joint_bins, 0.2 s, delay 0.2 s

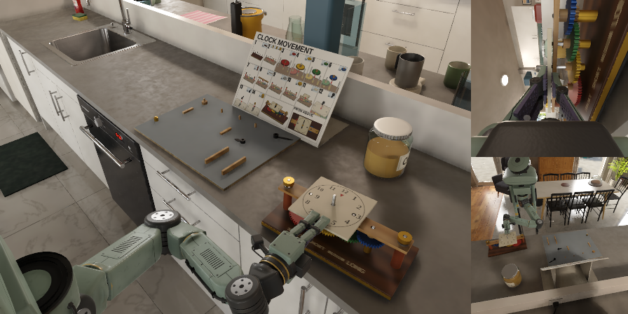R joints -33 68 85 135 17 -105 19, 751 -162 107, 99 13 0, 0 0 -100, 6. Torso joints 621. Base. Camera 264 -477 719, 51 62 -60, 75 -66 -5

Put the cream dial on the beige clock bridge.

127 129 131 128 128 128 125 42 128 128 128 128
